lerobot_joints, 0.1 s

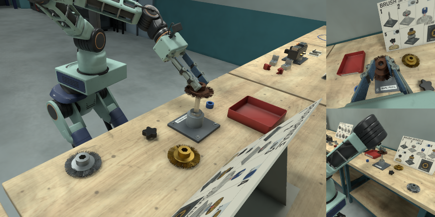R joints 78 51 97 128 -112 49 -97, 602 -53 178, 81 -7 -58, -9 -100 0, 36. Torso joints 285. Base. Camera 884 -724 497, -45 73 -51, 83 55 6
{"j1.pos": 77.6, "j2.pos": 50.7, "j3.pos": 97.3, "j4.pos": 127.7, "j5.pos": -111.7, "j6.pos": 48.7, "j7.pos": -97.1, "grip.pos": 26, "t1.pos": 284.9, "forward.pos": 0.0, "left.pos": 0.0, "turn_left.pos": 0.0}

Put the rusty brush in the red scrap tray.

{"j1.pos": 79.2, "j2.pos": 48.6, "j3.pos": 101.5, "j4.pos": 124.9, "j5.pos": -105.1, "j6.pos": 48.8, "j7.pos": -102.0, "grip.pos": 20, "t1.pos": 285.4, "forward.pos": 0.0, "left.pos": 0.0, "turn_left.pos": 0.0}
